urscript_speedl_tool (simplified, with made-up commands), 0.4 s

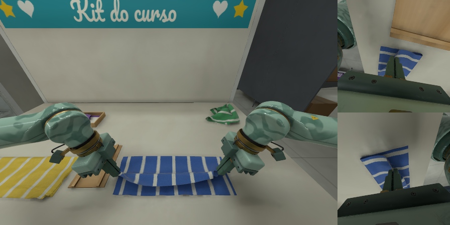R 174 356 220, -31 95 0, 1 0 -100, 2. L -174 357 215, 30 95 1, -1 0 100, 2. Base. Head 0 32. Camera 1210, 0 52 85, 100 0 0

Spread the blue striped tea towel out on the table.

right: speedl(in_tool([0.016, 0.032, 0.049, 0.00, 0.00, 0.00]), a=5)
right: rq_move(255)
left: speedl(in_tool([0.016, -0.033, 0.049, 0.00, 0.00, 0.00]), a=5)
left: rq_move(255)
set_base([0.000, 0.000, 0.000])
set_head([0.00, 0.00])
